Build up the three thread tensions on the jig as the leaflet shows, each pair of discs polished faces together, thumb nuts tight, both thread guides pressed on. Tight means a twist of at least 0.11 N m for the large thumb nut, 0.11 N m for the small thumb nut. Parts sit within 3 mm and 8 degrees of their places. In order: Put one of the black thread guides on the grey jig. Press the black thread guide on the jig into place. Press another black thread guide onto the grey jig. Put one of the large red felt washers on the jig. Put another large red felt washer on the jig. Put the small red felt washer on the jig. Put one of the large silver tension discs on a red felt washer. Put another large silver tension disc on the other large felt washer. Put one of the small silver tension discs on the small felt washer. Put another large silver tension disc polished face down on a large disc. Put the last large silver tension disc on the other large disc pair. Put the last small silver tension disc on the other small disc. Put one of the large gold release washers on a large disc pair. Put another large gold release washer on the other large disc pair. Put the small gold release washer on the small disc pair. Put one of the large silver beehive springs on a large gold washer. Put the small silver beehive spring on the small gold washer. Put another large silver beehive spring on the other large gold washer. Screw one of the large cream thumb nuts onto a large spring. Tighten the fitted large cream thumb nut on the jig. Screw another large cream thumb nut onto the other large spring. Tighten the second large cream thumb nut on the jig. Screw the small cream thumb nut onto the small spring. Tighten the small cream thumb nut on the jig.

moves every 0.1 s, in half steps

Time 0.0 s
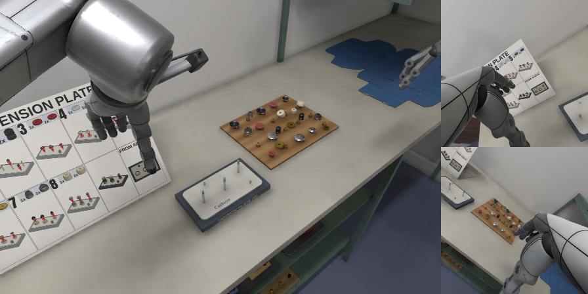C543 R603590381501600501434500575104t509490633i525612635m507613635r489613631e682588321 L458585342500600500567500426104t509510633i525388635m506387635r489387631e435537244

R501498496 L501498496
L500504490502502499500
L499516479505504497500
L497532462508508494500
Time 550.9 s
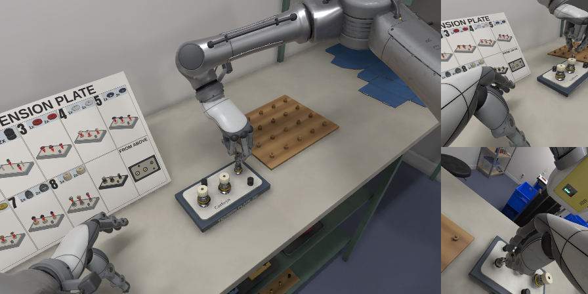C543 R502628380501600499564498423009t516538635i526563636m507564635r489546562e563552391 L445634320538589526531515406104t509510633i525388635m506387635r489387631e405571204

R504508499t500507498
Rt500507498
Rt500507498
Rt500507498i499497499
Rt500507498
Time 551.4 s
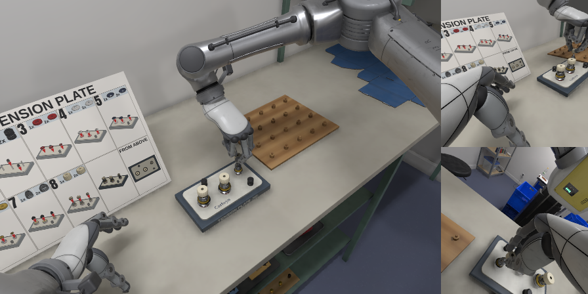C543 R502629380501600499564498423009t516538635i526563636m507564635r489546562e563553391 L445634320537589526531515406104t509510633i525388635m506387635r489387631e405571204

Rt500507498
Rt500507498
R504500501t500507498
Rt500507498
Rt500507498
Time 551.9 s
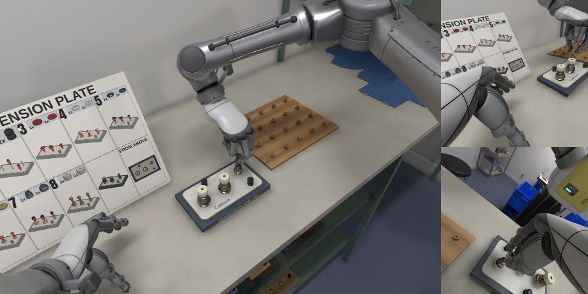C543 R502629381501600499564498423009t516538635i526564636m507564635r489546562e563553391 L445634320538589526531515406104t509510633i525388635m506387635r489387631e405571204

Rt500507498
Rt500507498
Rt500507498
R502500499t500507498
R502502500t500507498
Rt500507498
Rt500507498
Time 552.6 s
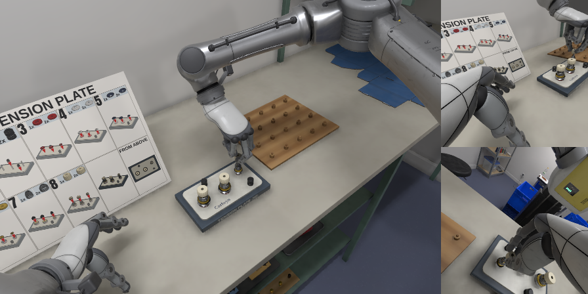C543 R502629381501600499564498423009t516538635i526564636m507564635r489546562e563553391 L445634320538589526531515406104t509510633i525388635m506387635r489387631e405571204

R504500499t500507498
Rt500507498
Rt500507498
Rt500507498
R500500500t500507498
R502502500t500507498
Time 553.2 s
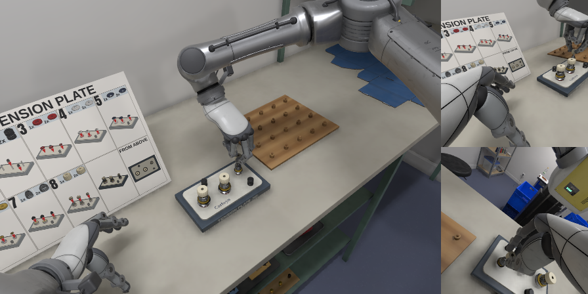C543 R502630381501600499564498423009t516538635i526564636m507564635r489546562e563553391 L445634320537589526531515406104t509510633i525388635m506387635r489387631e405571204

R502504499t500507498
R504504499t500507498
R502504499t500507498
Rt500507498
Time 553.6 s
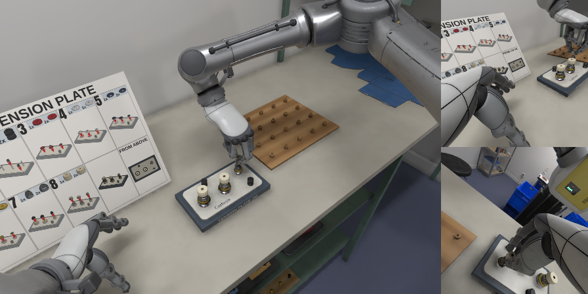C543 R502631381501600499564498423009t516538635i526564636m507564635r489546562e563554391 L445634320537589526531515406104t509510633i525388635m506387635r489387631e405571204

R502502499t500507498
Rt500507498
R502502499t500507498
Rt500508498
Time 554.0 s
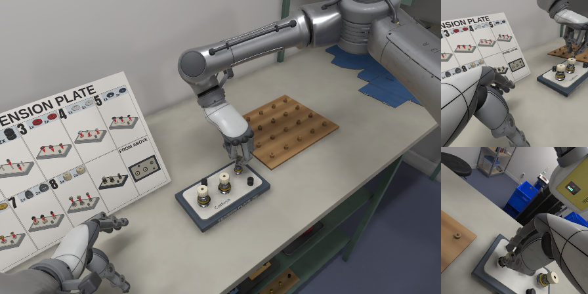C543 R502631381501600499564498423009t516538635i526564636m507564635r489546562e563554391 L445634320538589526531515406104t509510633i525388635m506387635r489387631e405571204

Rt500508498
Rt500508498
Rt500507498
Rt500507498
Rt500507498
Rt500508498
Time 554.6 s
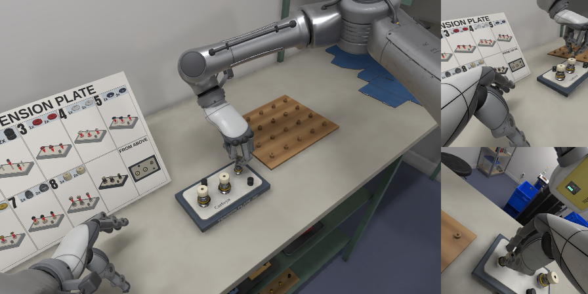C543 R502632381501600499564498423009t516538635i526564636m507564635r489546562e563554391 L445634320538589526531515406104t509510633i525388635m506387635r489387631e405571204

R502500500t500508497
R502502500t500508497
Rt499507498
R502502499t499507498
Rt499507498
R502502499t499507498
Rt499507498
Rt499507498
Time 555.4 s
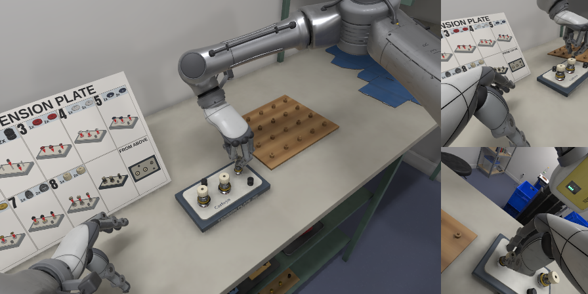C543 R502632381501600499564498423009t516538634i526564635m507563635r489546562e563555391 L445634320538589526531515406104t509510633i525388635m506387635r489387631e405571204

R502502499t499507498
Rt499507498
Rt499507498
R502502499500506500500t499507498
R502502500500514500500t499507498m499497499
R502502500500524500500t499508498
R502500499500532500500t499507498e514498503
